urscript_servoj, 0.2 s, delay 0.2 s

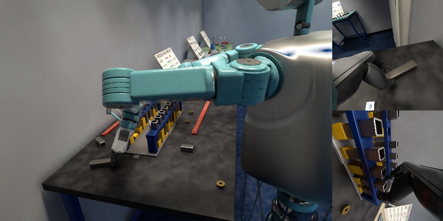R joints 94 -11 -99 61 -142 72 -154, 622 72 129, 44 -54 -72, 73 68 -6, 28, tips 15 17 124, 15 76 126, 6 44 74. L joints 104 58 -126 95 -107 90 17, 450 488 25, 36 26 -90, 83 -54 17, 10, tips 15 -29 124, 16 -64 125, 7 -44 64. Torso joints 300. Base. Camera -242 666 502, 78 -49 -39, -56 -82 -8
servoj([1.6424, -0.1895, -1.7199, 1.0722, -2.4819, 1.2587, -2.6923]) # right
rq_move(181) # right
set_thumb([0.015, 0.017, 0.124]) # right
set_index([0.015, 0.076, 0.126]) # right
set_middle([0.006, 0.044, 0.074]) # right
servoj([1.8108, 1.0136, -2.1912, 1.6529, -1.8713, 1.5691, 0.3044]) # left
rq_move(229) # left
set_thumb([0.015, -0.029, 0.124]) # left
set_index([0.016, -0.064, 0.125]) # left
set_middle([0.007, -0.044, 0.064]) # left
set_torso([0.300])
set_base([0.000, 0.000, 0.0000])

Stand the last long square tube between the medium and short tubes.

servoj([1.7833, -0.1263, -1.5801, 1.1186, -2.3097, 1.4280, -2.6765]) # right
servoj([1.8868, 1.0606, -2.1120, 1.5085, -1.6566, 1.6445, -0.0228]) # left
rq_move(255) # left
set_thumb([0.017, -0.053, 0.115]) # left
set_index([0.019, -0.041, 0.117]) # left
set_middle([0.007, -0.045, 0.062]) # left
set_base([0.000, 0.000, 0.0001])
